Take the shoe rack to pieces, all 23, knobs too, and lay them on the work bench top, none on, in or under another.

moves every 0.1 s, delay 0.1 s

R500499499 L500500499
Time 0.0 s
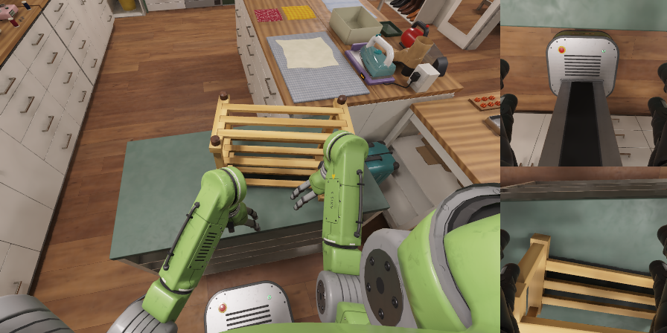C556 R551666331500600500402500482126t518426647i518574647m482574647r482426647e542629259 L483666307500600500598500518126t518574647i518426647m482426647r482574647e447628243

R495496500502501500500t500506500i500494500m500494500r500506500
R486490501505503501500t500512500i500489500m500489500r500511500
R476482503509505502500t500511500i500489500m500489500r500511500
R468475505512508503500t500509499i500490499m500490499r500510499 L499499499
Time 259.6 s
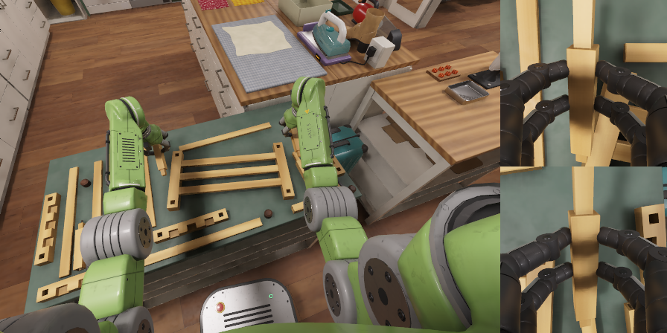C557 R541662399502597526597492523018t519484646i518518646m482518646r482484646e541615307 L410664379494597523595498532018t519516646i518481646m482482646r482516646e433605289

R516523505482494501500 L489521502483500495500
R514525504483494500500 L493518502485500496500
R508526501488496500500 L496519500491500498500
R503525499494498500500 L499521499496499499500
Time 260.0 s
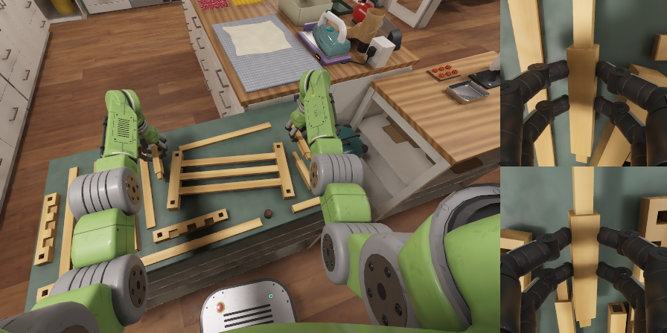C557 R546672400500600503595499532018t519484646i518518646m482518646r482484646e544606321 L407673379499600502595500532018t519516646i518482646m482482646r482516646e428597304

R501518497 L500517497
R500510498 L500509498
R500504498e500500502 L500504498e501522499
Re500499503
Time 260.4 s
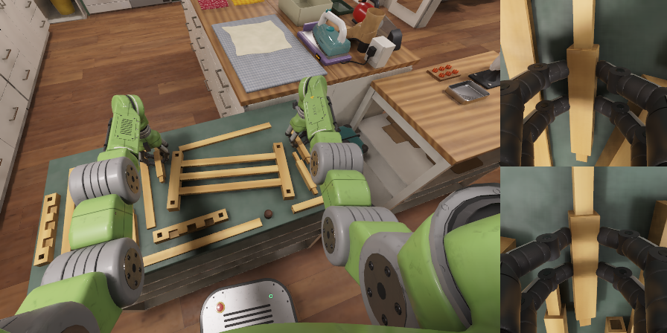C557 R546679401500600501594500533018t519484646i518518645m482518645r482483646e544606323 L407679379500600501594500533018t519516646i518482646m482482646r482517646e427601305

hold
Ri500468483m500469484 L500503499
R500500500500500500500 L500500499500500500500
hold
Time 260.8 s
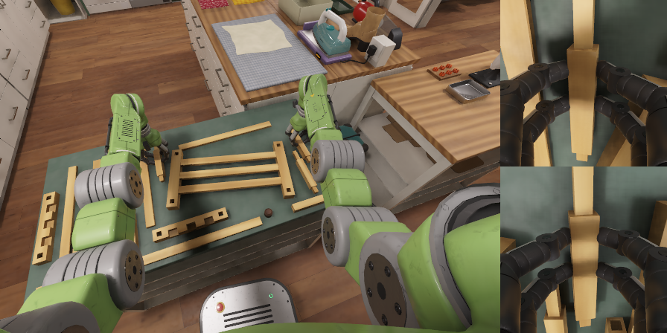C557 R546677401500600501594500533018t519484646i518518645m482517645r482483646e544604324 L407677380500600501594500533018t519516646i518482646m482483646r482517646e427602305

hold
hold
R500500498 L500500499
R500499499 L500499499
hold
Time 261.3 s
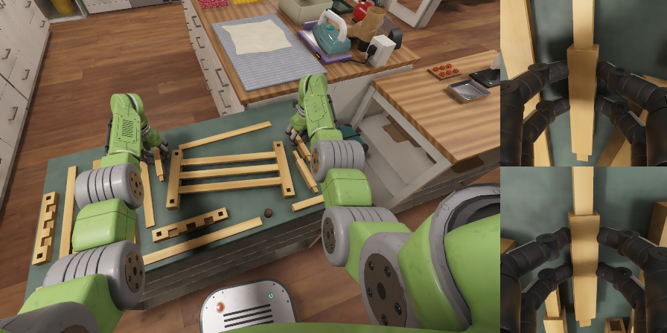C557 R546677401500600501594500533018t519484646i518518645m482517645r482483646e544604323 L407677379500600501594500533018t519516646i518482646m482483646r482517646e428602305

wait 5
Lt499476488
Rt500521490i500472487m500473487r500529485 Lt499479490i500530485m500529485r500471485
Rt500509496i500488496m500488496r500513495 Lt500491496i500513495m500513495r500487495
Rt500499500i500500501m500500501r500500501 Lt501500500i500500501m500500501r500500501
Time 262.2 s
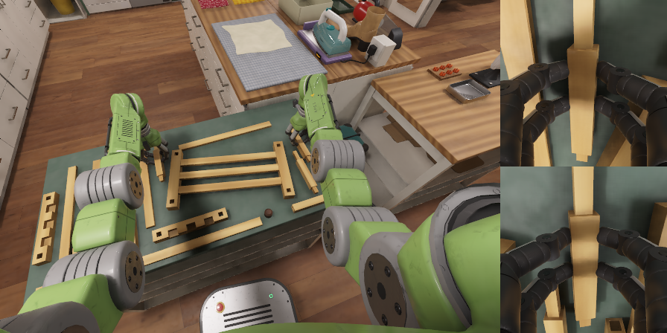C557 R546677401500600501594500533019t519484646i518518646m482518645r482483646e544604323 L407677379500600501594500533019t519517646i518482646m482482646r482517646e428602304

Rt500499500i500501500m500501500r500499500 Lt500501500i500499500m500499500r500501500
Rt500499500i500501500m500501500r500499500 Lt500501500i500498500m500499500r500501500
Rt500499499i500502499m500502499r500499499 Lt500501499i500498499m500498499r500501499
Rt500496500i500504500m500504500r500496500 Lt500504500i500496500m500496500r500504500
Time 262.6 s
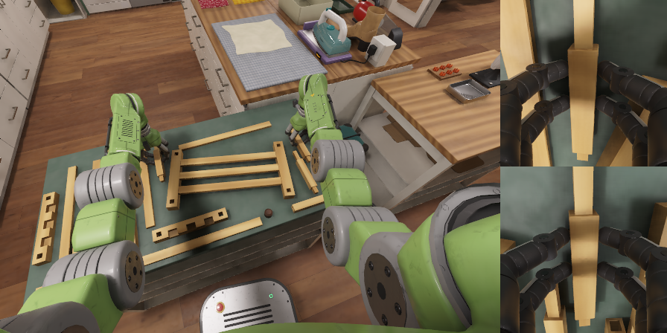C557 R546677401500600501594500533024t519481646i518521646m482520646r482480647e544604323 L407677379500600501594500533024t519519646i518479646m482480646r482520647e428602304

Rt500493500i500507500m500507500r500493499 Lt500507500i500494500m500493500r500506499
Ri500505501m500505501r500494500 Lm500495500
Ri500502501r500497500 Li500498500m500497500r500503500
hold
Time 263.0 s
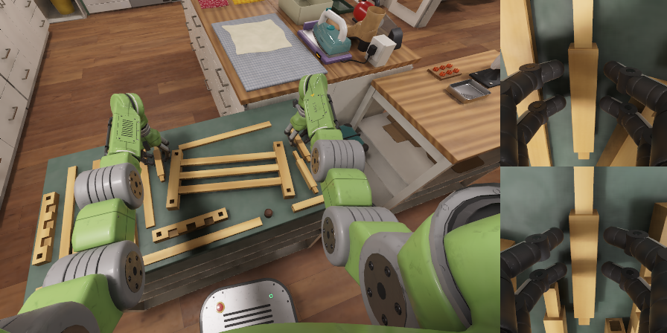C557 R546677401500600501594500533036t519474646i518526647m482526646r482474647e544604323 L407677379500600501594500533036t519526647i518474646m482474646r482525646e428602304

hold
R500492497 L500491498e500500502
R500483496499500500500 L500482498499500500500e500500501
R501469497 L500469498
R500457499500500500500 L500458498500500500500
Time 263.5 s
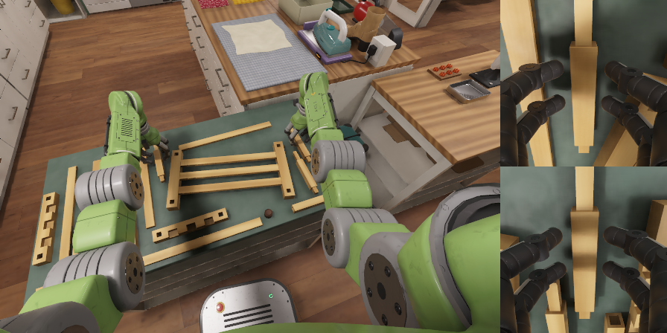C557 R546670400500600500594500533036t519474646i518526647m482526647r482474647e544602322 L407670379500600500594500533035t519526647i518474646m482474646r482526647e428602304

R500451499 L500451498
R500452499500500500500 L501452498500500500500
R500458499e500484505 L500458499e499482503
R500466500e500487505 L500467499e499487504
